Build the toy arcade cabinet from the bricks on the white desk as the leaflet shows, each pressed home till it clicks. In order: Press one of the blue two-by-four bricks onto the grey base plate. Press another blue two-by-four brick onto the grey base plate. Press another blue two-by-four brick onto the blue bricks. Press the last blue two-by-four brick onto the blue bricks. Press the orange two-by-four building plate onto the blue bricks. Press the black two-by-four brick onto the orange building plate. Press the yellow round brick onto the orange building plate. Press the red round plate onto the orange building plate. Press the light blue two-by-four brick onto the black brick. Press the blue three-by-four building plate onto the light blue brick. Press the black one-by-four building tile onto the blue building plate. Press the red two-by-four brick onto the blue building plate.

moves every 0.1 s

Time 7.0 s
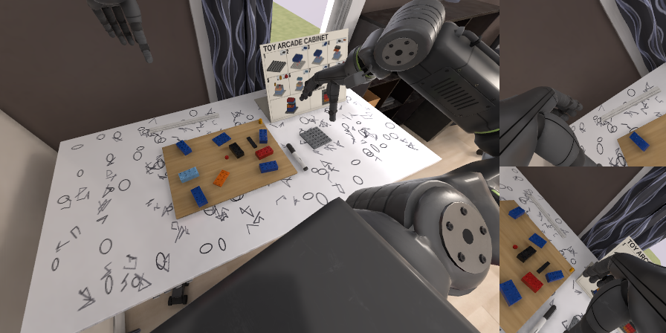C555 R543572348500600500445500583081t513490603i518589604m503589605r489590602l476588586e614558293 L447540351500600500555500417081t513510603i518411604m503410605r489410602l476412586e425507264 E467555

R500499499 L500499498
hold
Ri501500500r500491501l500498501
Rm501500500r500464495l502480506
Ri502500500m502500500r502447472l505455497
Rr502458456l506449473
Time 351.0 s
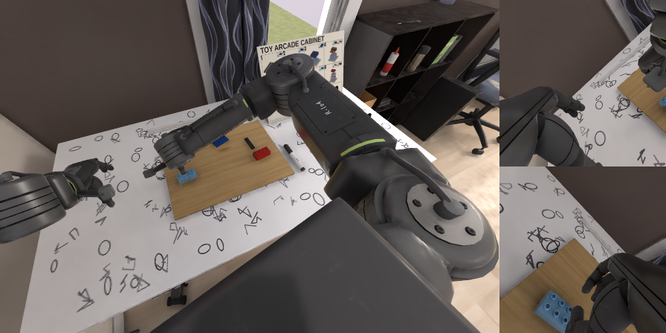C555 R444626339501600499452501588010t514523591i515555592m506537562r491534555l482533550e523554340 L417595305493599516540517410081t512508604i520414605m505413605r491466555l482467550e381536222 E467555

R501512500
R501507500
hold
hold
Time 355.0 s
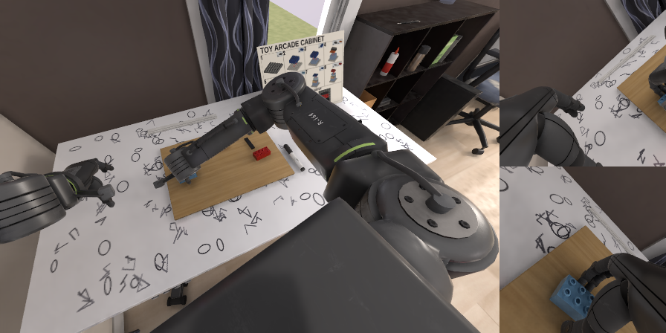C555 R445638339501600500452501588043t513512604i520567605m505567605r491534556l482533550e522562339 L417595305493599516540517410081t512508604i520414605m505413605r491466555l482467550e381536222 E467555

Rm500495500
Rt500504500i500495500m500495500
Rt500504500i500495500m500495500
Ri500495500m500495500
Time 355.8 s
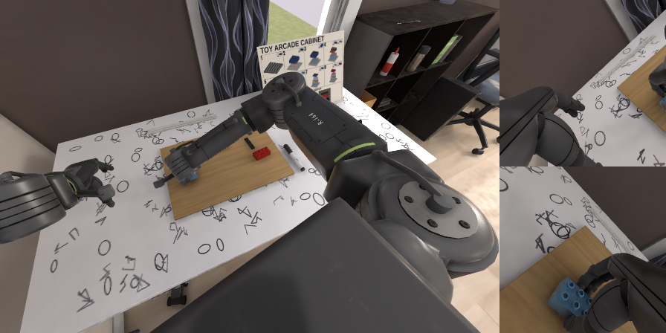C555 R445638339501600500452501588027t513518604i520558605m505558606r491534555l482533550e522562339 L417595305493599516540517410081t512508604i520414605m505413605r491466555l482467550e381536222 E467555

Rt505541481i498482493m499482491l501500498
Rm499481491r500500498l501500498
Rt505539481i497479492m499479490r500500498l501500498
Rr500500498
Rr500500498l500500498
hold
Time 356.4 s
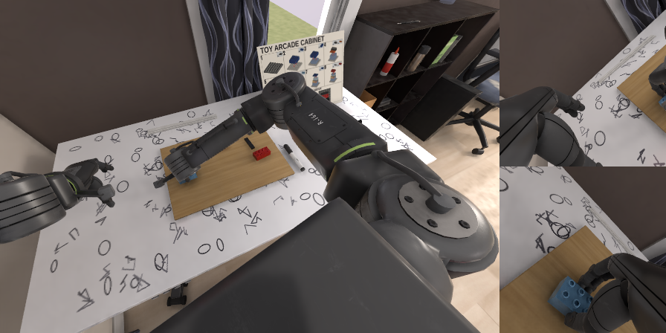C555 R445638339501600500452501588025t513520604i519558605m506558605r492534551l483533546e522562339 L417595305493599516540517410081t512508604i520414605m505413605r491466555l482467550e381536222 E467555

Rr500500498l500500498
R500497500
R501493500
R501486500r500501498l500501499e501490502
R501477499
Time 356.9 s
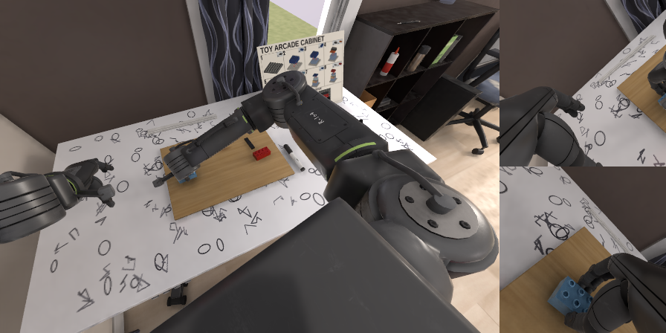C555 R445636339501600500452501588025t513520604i519558605m506558605r492534549l482533544e523561339 L417595305493599516540517410081t512508604i520414605m505413605r491466555l482467550e381536222 E467555

R505468501
R512460504
R525461511e531474508
R540470520500499500500
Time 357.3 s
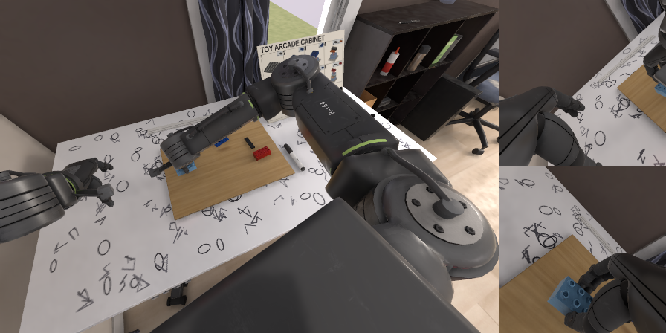C555 R448624341500600500452500588025t513520604i519558605m506558605r492534548l482534544e528553341 L417595305493599516540517410081t512508604i520414605m505413605r491466555l482467550e381536222 E467555

R553481526
R561490528499499500500e565490503
R563494527499499500500
R561498526
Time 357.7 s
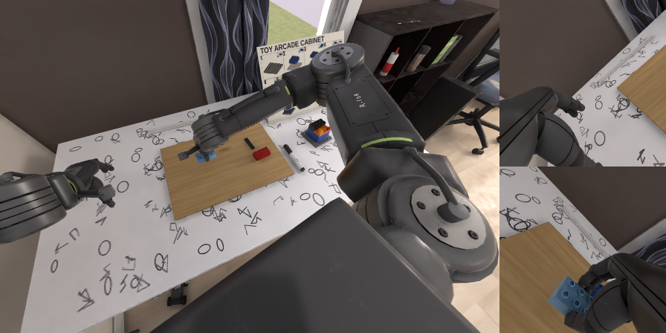C555 R466620350500600499450501587025t513520604i519558605m506558605r492534548l482534544e548550343 L417596305493599516540517410081t512508604i520414605m505413605r491466555l482467550e381536222 E467555

R559499526500499499500e561496489 Le500500500
R560500527500499499500
R560498527500498499500
R561497527e557497477
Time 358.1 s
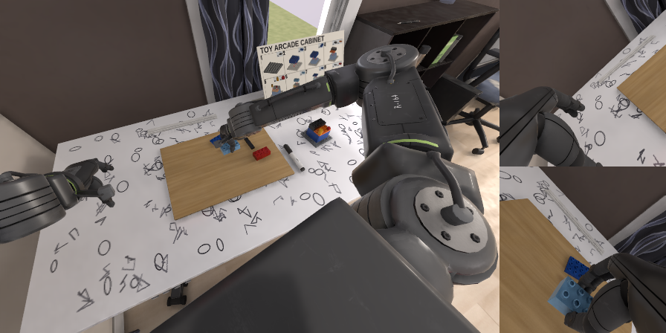C555 R486620359500600499449501586025t513520604i519558605m507558605r492534548l482534544e569549338 L417595305493599516540517410081t512508604i520414605m505413605r491466555l482467550e381536222 E467555

R561496526
R562497526500499500500
R562497525
R562497525499498500500
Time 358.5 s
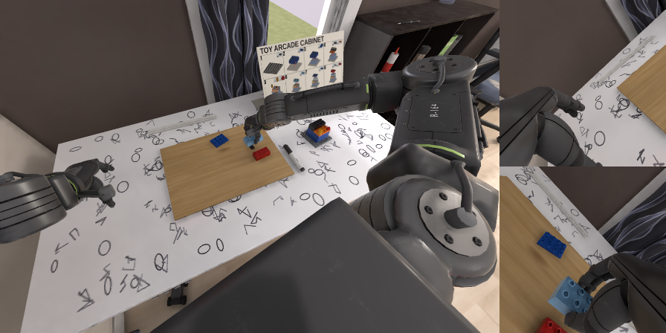C555 R506619368500600499448501585025t513520604i519558605m507558605r492534548l482534544e587549329 L417596305493599516540517410081t512508604i520414605m505413605r491466555l482467550e381536222 E467555

R562496526
R562497526
R561497527
R559497528501499499500
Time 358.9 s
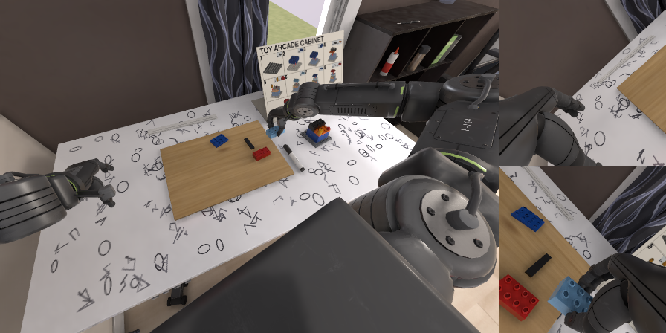C555 R526618377500600498446502584025t513520604i519558605m507558605r492534548l482534544e599551319 L417596305493599516540517410081t512508604i520414605m505413605r491466555l482467550e380536222 E467555

R557496527
R555495525
R554495522500500500500
R551496521
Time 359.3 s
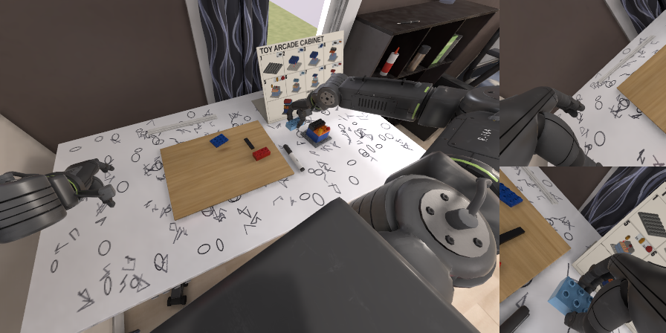C555 R545617386500600498446502584025t513520604i519558605m507558605r492534548l482534544e604552312 L417596305493599516540517410081t512508604i520414605m505413605r491466555l482467550e380536222 E467555

R547497519
R543497517e503504496
R538498515
R534499513
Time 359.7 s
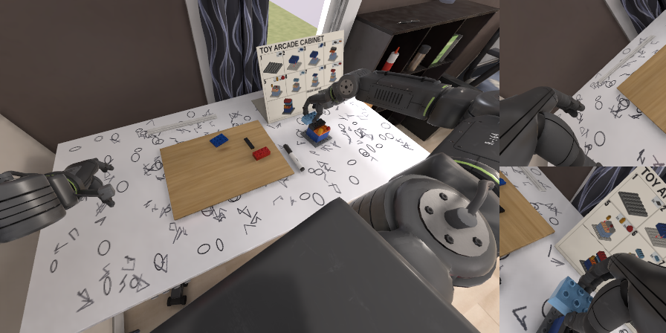C555 R560616393500600498446502584025t513520604i519558605m507558605r492534548l482534544e606553310 L417595305493599516540517410081t512508604i520414605m505413605r491466555l482467550e380536222 E467555

R529502511
R524505509
R517509507
R510512504
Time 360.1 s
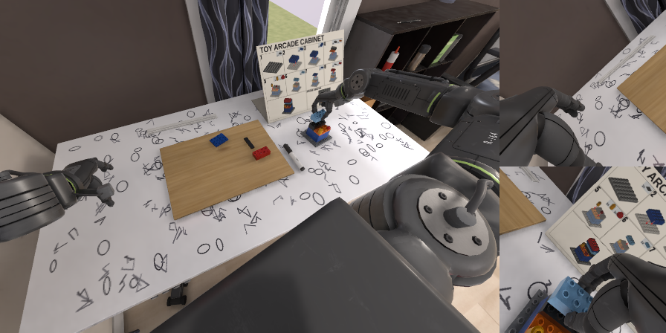C555 R569617397500600498446502584025t513520604i519558605m507558605r492534548l482534544e605552311 L417595305493599516540517410081t512508604i520414605m505413605r491466555l482467550e380535222 E467555

R505513502
R502510499
R500507499
hold
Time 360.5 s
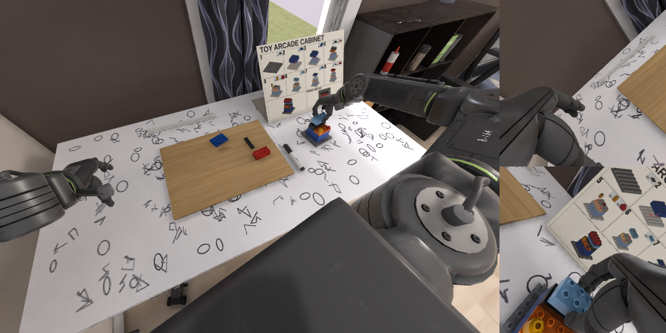C555 R570621397500600498446502584025t513520604i519558605m507558605r492534548l482534544e604553312 L417595305493599516540517410081t512508604i520414605m505413605r491466555l482467550e380535222 E467555

hold
hold
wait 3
R499498498
hold
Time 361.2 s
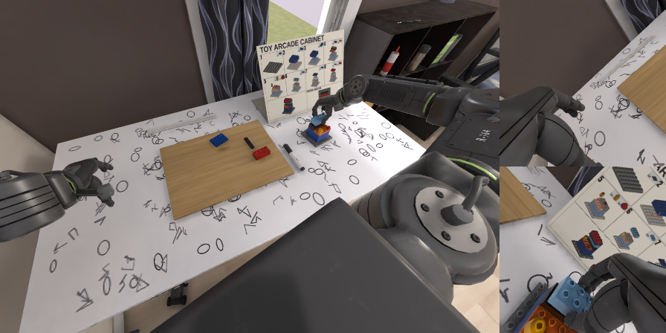C555 R570622397501600498446502584025t513520604i519558605m507558605r492534548l482534544e604553312 L417595305493599516540517410081t512508604i520414605m505413605r491466555l482467550e380535222 E467555

R499498498
Rt505539480i499480493r500501499l500501499
hold
hold
